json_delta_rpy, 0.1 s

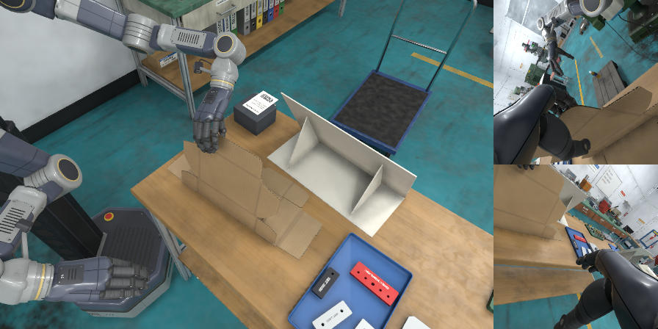R 391 -387 1043, 25 7 -97, 93 24 26, 96, tips 15 -12 123, 22 106 124, 4 107 125, -13 107 122, -28 104 102. L 562 -34 1089, 17 -35 -92, 57 80 -20, 50, tips 15 -15 124, 21 -79 125, 4 -79 125, -12 -80 121, -28 -82 109. Base. Camera 667 -589 1708, -2 61 -79, 100 3 0

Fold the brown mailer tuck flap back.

{"left": {"grip": 0.50, "thumb": {"thumb_x": -0.4, "thumb_y": -2.0, "thumb_z": 0.1}, "index": {"index_x": 0.0, "index_y": 2.5, "index_z": 0.0}, "middle": {"middle_x": 0.0, "middle_y": 2.4, "middle_z": 0.0}, "ring": {"ring_x": 0.0, "ring_y": 2.4, "ring_z": 0.0}, "little": {"little_x": 0.1, "little_y": 2.0, "little_z": -0.2}}}
